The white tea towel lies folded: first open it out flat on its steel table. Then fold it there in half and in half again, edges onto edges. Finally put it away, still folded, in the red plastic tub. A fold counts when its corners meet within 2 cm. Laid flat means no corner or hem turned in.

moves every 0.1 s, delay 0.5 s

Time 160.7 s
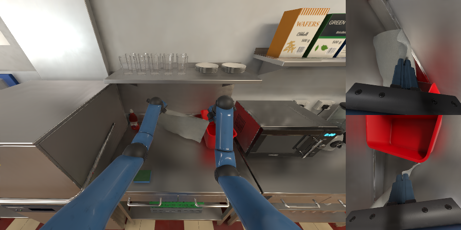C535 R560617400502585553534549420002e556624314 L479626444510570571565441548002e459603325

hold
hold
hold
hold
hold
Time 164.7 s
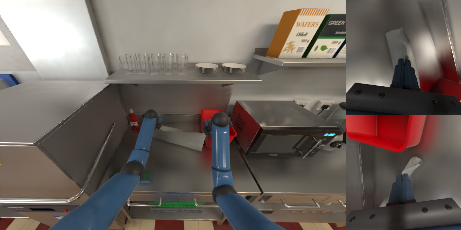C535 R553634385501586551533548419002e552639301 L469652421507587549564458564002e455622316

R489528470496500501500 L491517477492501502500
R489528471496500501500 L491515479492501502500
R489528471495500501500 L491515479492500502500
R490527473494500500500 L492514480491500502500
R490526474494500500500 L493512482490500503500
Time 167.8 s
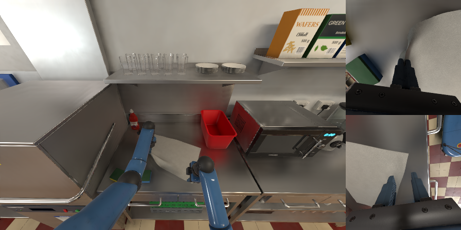C535 R521675340477594525489523403040e548660257 L454678384489599492567513573002e452631310

hold
R500500500500500500500
hold
hold
L500499500501500508500
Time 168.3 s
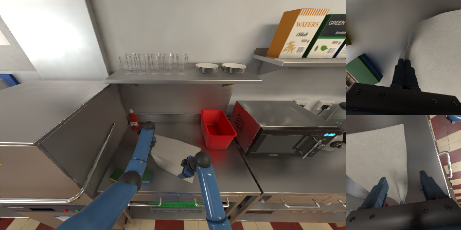C535 R511669346466589530460515410070e547659262 L454678384489599492567513573002e452631310

L500499500502501516500
L501499500502501518500
R501499499 L501499500502501518500
L500499500502501518500
L500501500502501517500
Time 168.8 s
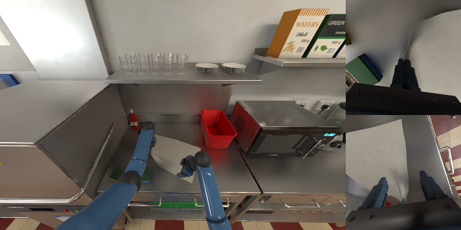C535 R510669346464588531459514410070e547659262 L454678384489599492567513573002e451631310

L502506501501501510500
L504510503
L505512504
L505513504
L506513505
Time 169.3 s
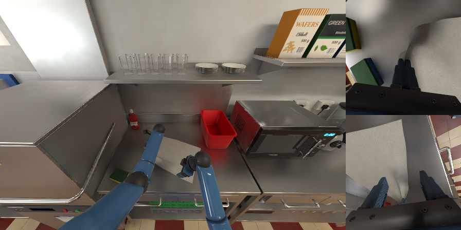C535 R510669346464588531459514410070e546659262 L454678384458591496561531573002e460630309

L506512505
L504506503501500500500
hold
hold
hold
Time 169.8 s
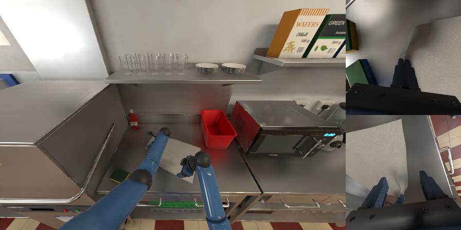C535 R511669346465588531459514410070e547659262 L456683385450587497558536573002e464627311

L500500500
hold
L500494500
L499483499
L498476497
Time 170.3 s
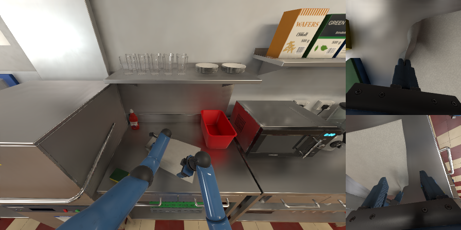C535 R511669346464588531459514410070e547659262 L458687387450587498558536573002e465624312

L497473497
L497473497
L498473498
L498478498
L499489499
hold
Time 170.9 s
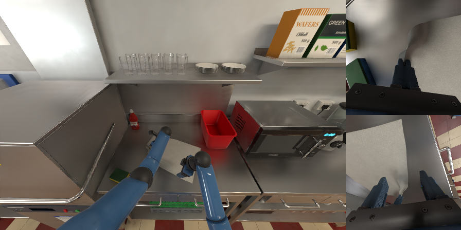C535 R511669346464588530459514410070e547659262 L458680386450587498559535573002e464626311

hold
hold
hold
hold
hold
